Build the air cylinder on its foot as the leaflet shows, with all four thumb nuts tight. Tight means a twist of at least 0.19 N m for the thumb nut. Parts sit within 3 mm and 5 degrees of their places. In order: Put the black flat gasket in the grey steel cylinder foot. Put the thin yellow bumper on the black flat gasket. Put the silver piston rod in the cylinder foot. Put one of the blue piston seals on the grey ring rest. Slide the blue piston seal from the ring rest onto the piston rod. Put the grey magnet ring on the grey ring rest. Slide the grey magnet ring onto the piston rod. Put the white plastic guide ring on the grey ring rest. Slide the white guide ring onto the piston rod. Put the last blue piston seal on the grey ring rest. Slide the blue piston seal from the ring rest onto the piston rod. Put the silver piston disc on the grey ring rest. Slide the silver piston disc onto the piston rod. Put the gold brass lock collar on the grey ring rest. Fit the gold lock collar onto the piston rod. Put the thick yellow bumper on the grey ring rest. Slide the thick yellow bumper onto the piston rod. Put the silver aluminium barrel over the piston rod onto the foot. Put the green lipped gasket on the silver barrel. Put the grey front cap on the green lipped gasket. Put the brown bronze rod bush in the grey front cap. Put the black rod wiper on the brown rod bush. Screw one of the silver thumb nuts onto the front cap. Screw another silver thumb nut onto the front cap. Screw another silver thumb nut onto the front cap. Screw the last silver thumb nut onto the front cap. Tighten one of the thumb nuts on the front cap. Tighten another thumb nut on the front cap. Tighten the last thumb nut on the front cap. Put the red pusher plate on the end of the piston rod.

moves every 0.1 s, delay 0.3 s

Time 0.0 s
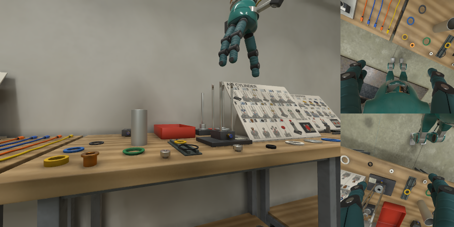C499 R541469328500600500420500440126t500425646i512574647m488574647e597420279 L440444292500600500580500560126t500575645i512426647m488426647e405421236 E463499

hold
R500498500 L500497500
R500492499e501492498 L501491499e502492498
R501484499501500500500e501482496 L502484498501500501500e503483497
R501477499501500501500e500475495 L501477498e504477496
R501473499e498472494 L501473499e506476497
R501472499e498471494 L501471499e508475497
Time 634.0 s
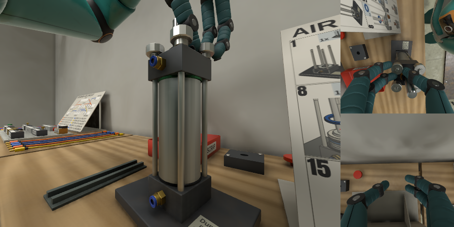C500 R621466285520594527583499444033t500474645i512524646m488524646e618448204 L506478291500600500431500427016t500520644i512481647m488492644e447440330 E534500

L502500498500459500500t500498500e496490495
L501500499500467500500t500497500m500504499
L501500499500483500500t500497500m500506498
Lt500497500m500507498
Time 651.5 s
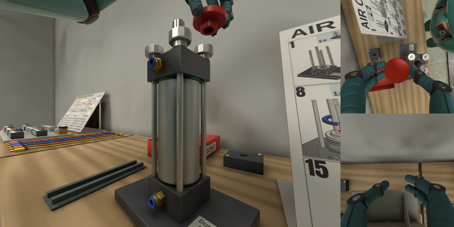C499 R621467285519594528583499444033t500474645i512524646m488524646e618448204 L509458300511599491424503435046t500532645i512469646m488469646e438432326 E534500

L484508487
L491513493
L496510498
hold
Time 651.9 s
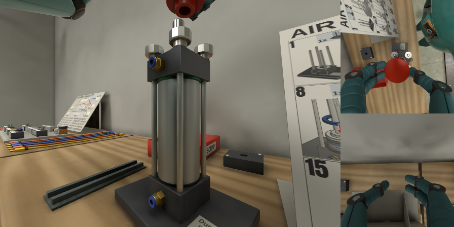C499 R621466285519594528583499444033t500474645i512524646m488524646e618448204 L499459292510599492423503436046t500532645i512469646m488469646e431431324 E534500

hold
hold
L500500499500500498500
L500501497501500496500
L500501497502500496500
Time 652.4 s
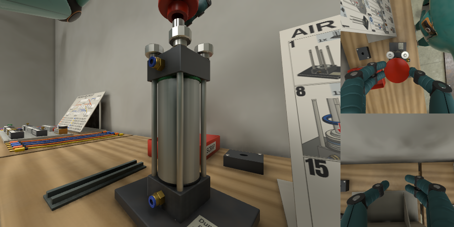C499 R621466285519594528583499444033t500474645i512524646m488524646e618448204 L498462292510599492423502436046t500532645i512469646m488469646e429432325 E534500

L500502499
L500503500
L500504500
L500505500
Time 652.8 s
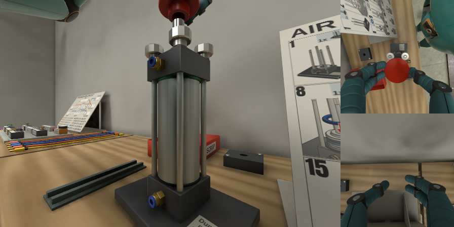C499 R621466285519594528583499444033t500474645i512524646m488524646e618448204 L498462291514599493424507436046t500532645i512469646m488469646e428432324 E534500

L501506500
L501506500
L501505500
L500504500
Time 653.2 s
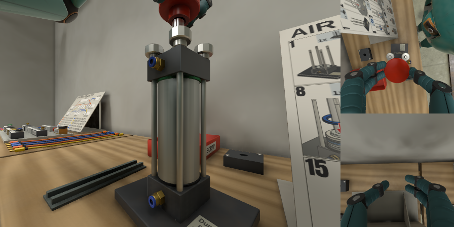C499 R621466285519594528583499444033t500474645i512524646m488524646e618448204 L498464291514599494424507436046t500532645i512469646m488469646e427433325 E534500

L500504500
L500504501
hold
hold
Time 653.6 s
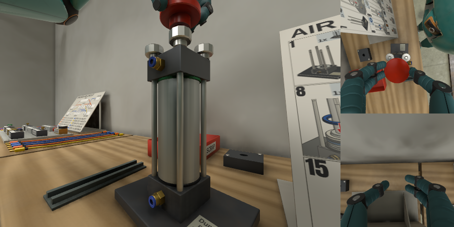C499 R621466285519594528583499444033t500474645i512524646m488524646e618448204 L498466291514599493424507436046t500532645i512469646m488469646e427434325 E534500

L500500500
hold
hold
hold
L500500500500500500500
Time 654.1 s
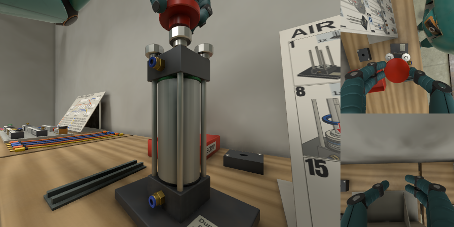C499 R621466285519594528583499444033t500474645i512524646m488524646e618448204 L498466291514599493424506436046t500532645i512469646m488469646e427434325 E534500

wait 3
Lt500484496i500513497m500513497
L500501500t500493499i500506499m500506499
L500502500t500501500i500499500m500499500
L500502500501500499500t500502500i500498500m500498500
Lt500503500i500497500m500497500
Lt500503500i500496500m500496500
Lt500508500i500492500m500492500
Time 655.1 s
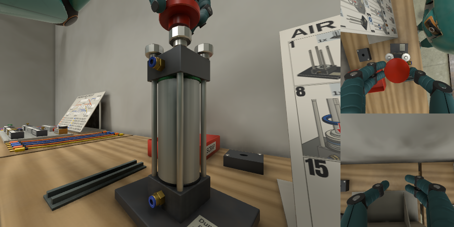C499 R621466285519594528583499444033t500474645i512524646m488524646e618448204 L498467291514599493424507436049t500534645i512468646m488468647e427434325 E534500

Lt500506500
hold
hold
hold
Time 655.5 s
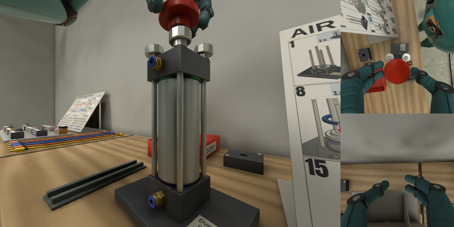C499 R621466285519594528583499444033t500474645i512524646m488524646e618448204 L498467291515599494424507436062t500541645i512461646m488461647e426434325 E534500

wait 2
L500497499
L501493499
L501489499
L501487499
L501485500
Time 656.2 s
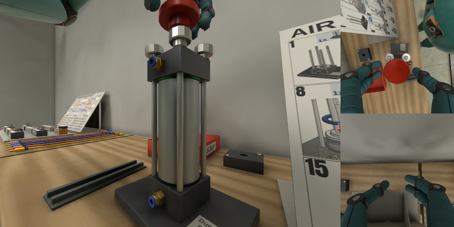C499 R621466285519594528583499444033t500474645i512524646m488524646e618448204 L498466291515599494424507436065t500541645i512460646m488459646e427434325 E534500

L500482501
L500481504
L499482508
L498486515500498500500
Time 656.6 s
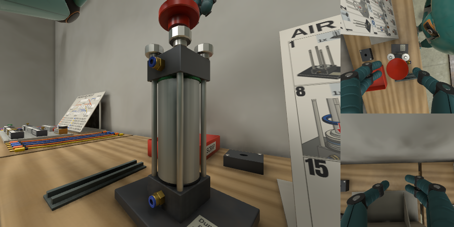C499 R621466285519594528583499444033t500474645i512524646m488524646e618448204 L499460291515599494424507436065t500541645i512460646m488459646e429432324 E534500

L497491522500495500500e493500498
L497497527500492500500
L498501531500490500500
L498504533500488500500
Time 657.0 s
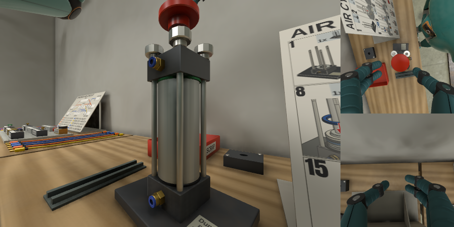C499 R621466285519594528583499444033t500474645i512524646m488524646e618448204 L498453296515599494425507434065t500541645i512460646m488459646e428431324 E534500

L498505534500486500500
L497505536500485500500
L496505538501484501500
L495506539501482500500e492505500
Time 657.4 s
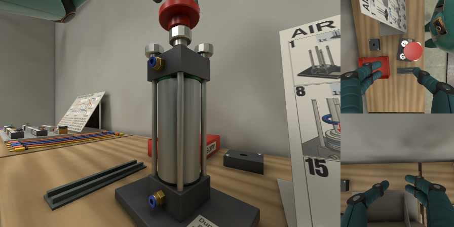C499 R621466285519594528583499444033t500474645i512524646m488524646e618448204 L497453309516599496437507423065t500541645i512459646m488459646e425434324 E534500

L495508541500481500500e492504499
L496509543500480500500
L497510544501481500500
L498511543501483500500
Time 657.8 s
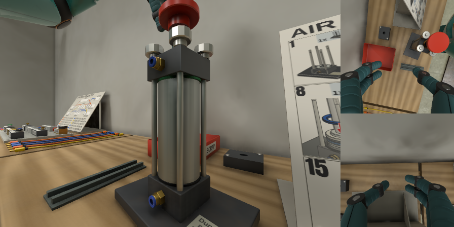C499 R621466285519594528583499444033t500474645i512524646m488524646e618448204 L495456326516599500458506409065t500541645i512459646m488459646e422437325 E534500

L497511540501485500500
L497508535501487500500
L498507530501490500500
L498506525501494500500
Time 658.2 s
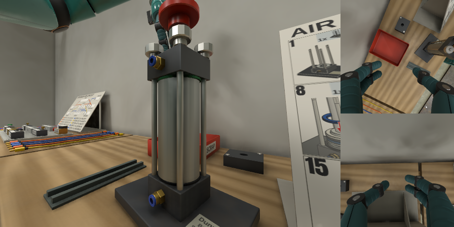C499 R621466285519594528583499444033t500474645i512524646m488524646e618448204 L494460345515599504484506401065t500541645i512459646m488459646e422439326 E534500

L499505520500497500500
L499503513
hold
L500500501
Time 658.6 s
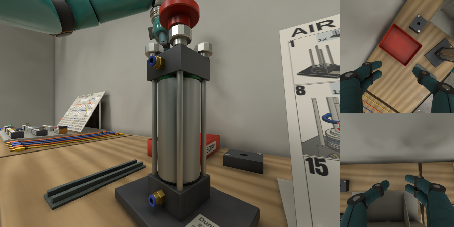C499 R621466285519594528583499444033t500474645i512524646m488524646e618448204 L493463358514599506497507400065t500541645i512459646m488459646e424441328 E534500

hold
hold
hold
hold
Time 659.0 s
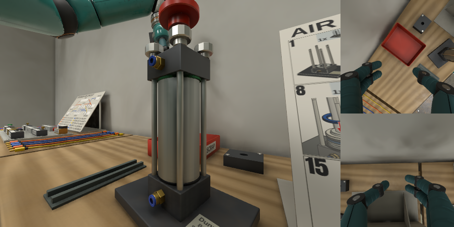C499 R621466285519594528583499444033t500474645i512524646m488524646e618448204 L493464360515599506498506400065t500541645i512459646m488459646e425441328 E534500

hold
hold
hold
hold
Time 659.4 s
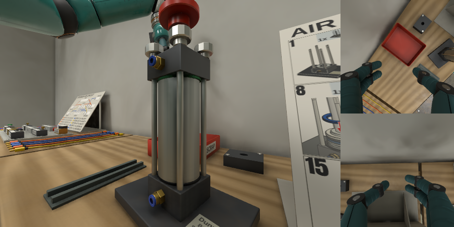C499 R621466285519594528583499444033t500474645i512524646m488524646e618448204 L493464360515599506498507400065t500541645i512459646m488459646e425441328 E534500

hold
hold
hold
hold
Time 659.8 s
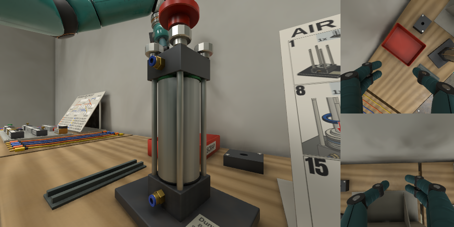C499 R621466285519594528583499444033t500474645i512524646m488524646e618448204 L493464360515599506498507400065t500541645i512459646m488459646e425441328 E534500

done
